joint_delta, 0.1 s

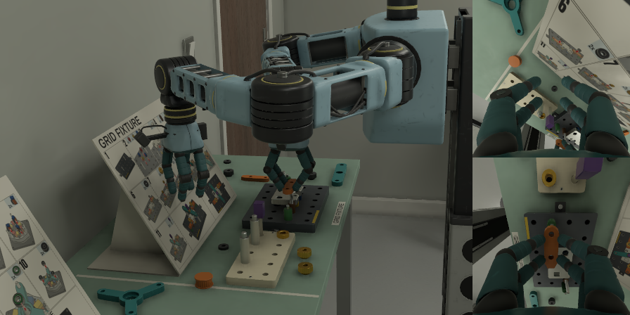R joints 82 4 -93 112 82 -90 108, 278 71 95, 0 0 -100, 100 0 0, 16, tips 19 -16 130, 19 17 130, -19 16 130, -19 -17 130. L joints 89 66 -87 112 -89 92 -3, 441 280 150, 0 0 -100, 66 -75 0, 29, tips 19 23 131, 19 -23 131, -19 -22 131, -19 22 131. Torso joints 732. Base. Camera 17 1439 596, 25 -92 -30, -97 -25 -5

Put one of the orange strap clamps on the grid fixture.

R497499495498496503489485t500513495i500479491m500480491r500520492 L500500500500500500500499t500500500i500501500m500500500r500499500 B500500500
